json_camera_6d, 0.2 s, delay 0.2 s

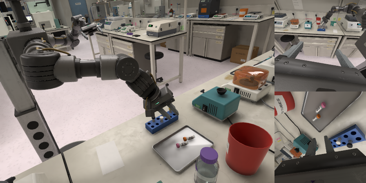R 141 92 660, 64 60 47, -77 51 39, 27. L -311 -412 1183, 55 63 -55, -83 46 -31, 110. Camera 512, -10 -87 -48
{"right": {"position": [0.141, 0.092, 0.660], "rotation": [0.008, 0.614, -0.790, -0.767, 0.510, 0.389], "gripper": 0.027}, "left": {"position": [-0.311, -0.412, 1.183], "rotation": [-0.061, -0.627, -0.776, -0.833, 0.461, -0.307], "gripper": 0.110}}

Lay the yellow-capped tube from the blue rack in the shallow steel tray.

{"right": {"position": [0.137, 0.061, 0.712], "rotation": [0.536, -0.030, -0.844, -0.553, 0.743, -0.377], "gripper": 0.027}, "left": {"position": [-0.311, -0.412, 1.183], "rotation": [-0.061, -0.627, -0.776, -0.833, 0.461, -0.307], "gripper": 0.110}}
